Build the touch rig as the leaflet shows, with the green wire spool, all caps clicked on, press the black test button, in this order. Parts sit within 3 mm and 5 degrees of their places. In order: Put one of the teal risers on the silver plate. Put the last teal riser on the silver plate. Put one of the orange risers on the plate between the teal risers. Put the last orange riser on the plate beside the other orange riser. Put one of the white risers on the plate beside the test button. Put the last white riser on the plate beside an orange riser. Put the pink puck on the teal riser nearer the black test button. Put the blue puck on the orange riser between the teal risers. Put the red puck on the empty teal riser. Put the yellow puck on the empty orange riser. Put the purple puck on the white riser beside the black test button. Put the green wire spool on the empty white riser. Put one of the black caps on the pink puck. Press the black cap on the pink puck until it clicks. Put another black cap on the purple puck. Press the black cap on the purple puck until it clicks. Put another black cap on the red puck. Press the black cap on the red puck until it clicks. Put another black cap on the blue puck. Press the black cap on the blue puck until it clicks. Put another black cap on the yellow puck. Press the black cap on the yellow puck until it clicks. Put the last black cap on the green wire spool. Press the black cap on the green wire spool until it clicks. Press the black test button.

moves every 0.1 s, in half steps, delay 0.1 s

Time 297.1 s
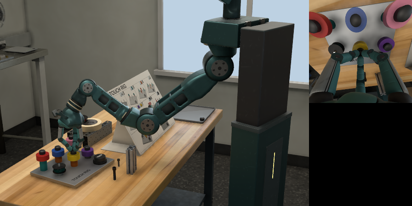C518 R416670638500600500592500540007t500488652i511506652m490506652e488647644

R510414541500508508500i506503500m494504499
R517410559500512510500
R519418569499516512500
R518426575501518514500
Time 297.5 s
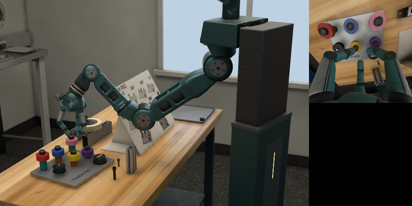C518 R417654646495600500594505534034t500475652i522513652m478513652e485642649

R520430579501518516500
R526432581503518516500
R530432582503518518500
R532436582503518518500
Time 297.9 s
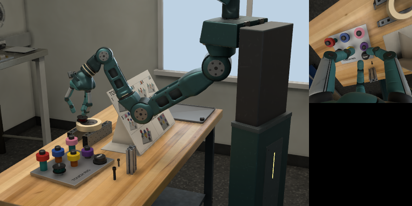C518 R422638664482598502596517521034t500475652i522513652m478513652e484639658

R534440584505520518500
R538444584507520518500
R542444584507520518500
R548450582507518516500
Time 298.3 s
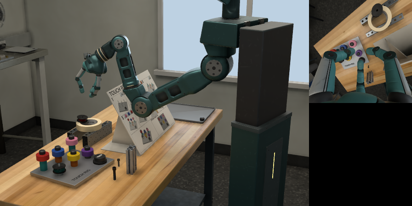C518 R429624682469595509595530508034t500475652i522513652m478513652e486637669

R554456583509518516500
R560464581509520514500
R566472581509520512500
R570482579510518510500
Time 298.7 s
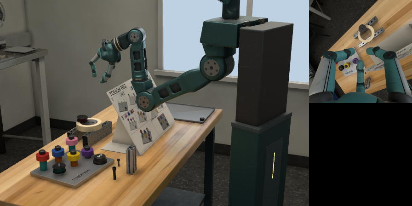C518 R440614700459589520591542497034t500475652i522513652m478513652e490635681

R574492578510518508500
R577502574510518504500
R579510572508516500500
R581516570506516498500
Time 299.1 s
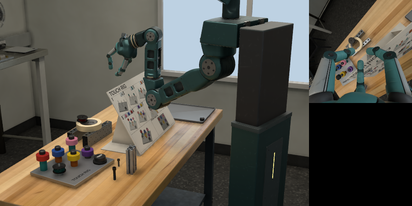C518 R456612717457584532586549488034t500475652i522513652m478513652e501638692

R583524566506516496500
R581530562504514492500
R581534560502514490500
R583538560500512490500
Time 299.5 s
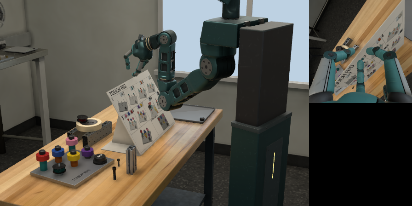C518 R474617732463584540586547480034t500475652i522513652m478513652e514642700

R583542556498512490500
R584546554497512488500
R582546552495510486500
R582548550493508486500
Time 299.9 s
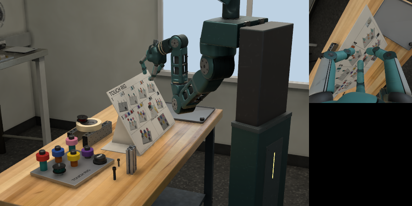C518 R490625743472586542587542473034t500475652i522513652m478513652e528648703

R582550548491508486500
R584552546489508487500
R584554544489506487500
R582554542487504487500
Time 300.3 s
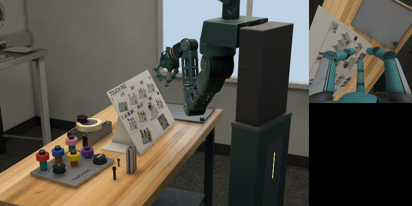C518 R511637755485592537589529464034t500475652i522513652m478513652e540651704

R584556540483502487500
R584556536483502487500
R584558534481500489500
R585560532478500491500
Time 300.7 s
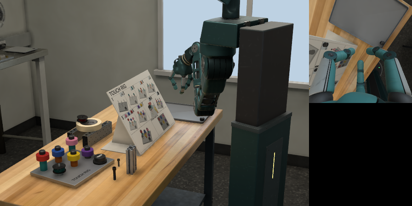C518 R530649764494596526590516460034t500475652i522513652m478513652e551651704

R585560528476498493500
R581564524476496495500
R571566517478496497500
R550558510486498497500
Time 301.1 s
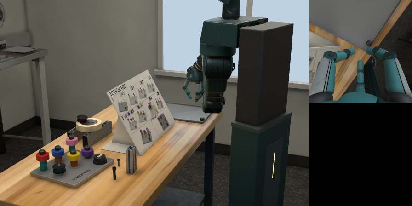C518 R548663769499600508591504460034t500475652i522513652m478513652e560648707

R528544505492498498500
R512524501
hold
hold
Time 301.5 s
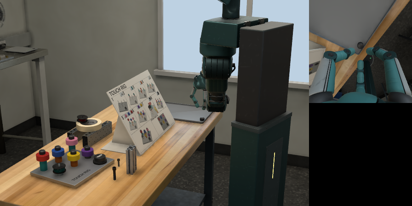C518 R555673771500600499592500461034t500475652i522513652m478513652e563648707

R498500500
hold
hold
R500520500
R500542500
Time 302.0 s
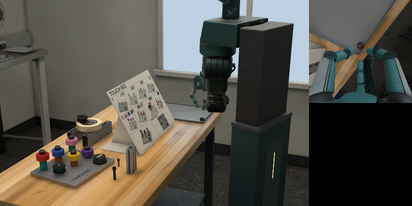C518 R555673771500600500592500461034t500475652i522513652m478513652e563648707

R498552498
R498548498
R500538500
R500528500t500502500i498499500m501499500
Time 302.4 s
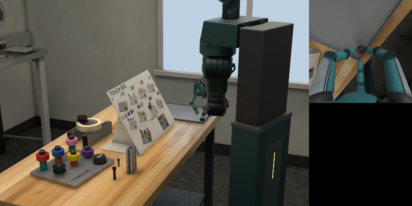C518 R555683770500600500592500461034t500475652i522513652m478513652e562651704

R500516500t500505500i493496500m506496500
Ri496498500m508495500
R496500502t500505500i496498500m504498500
R492500504t500505500i496498500m503498500
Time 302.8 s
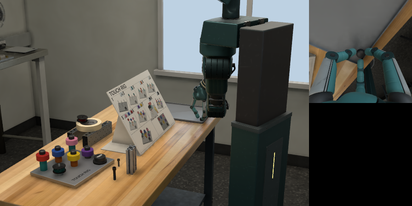C518 R555687770500600500592500461025t500479652i518510652m483510652e562652703

R484500507t500502499i497498499m502499499
R482500507t500502499i495497498m505497498
R488500503t500499499i498499498m502499498
Rt500495500i504502500m496502500
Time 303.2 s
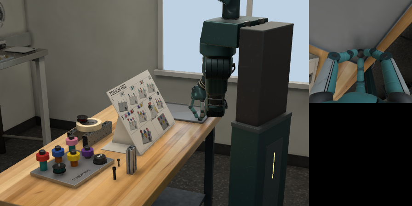C518 R552687772500600500592500461017t500483652i515509652m486508652e561652703

R500504500t500492501i508504501m492505501
R502508500
R502508500m495503501
R500506500
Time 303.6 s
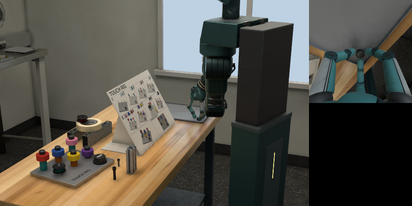C518 R552688772500600500592500461030t500476652i520512652m480511652e561652703

hold
hold
R500500500t500503500i498499500m502499500
Rt500508500i493496500m507496500
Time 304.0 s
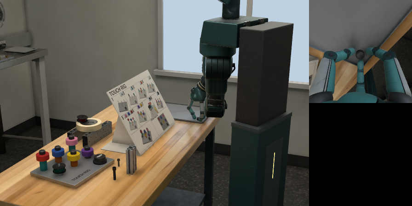C518 R552689772500600500592500461033t500475652i522512652m478513652e561652703

Rt500512500i490494500m510494500
Rt500510500i490494500m510494500
Rt500502498i496498497m504498497
Rt500506495i491495493m509495493
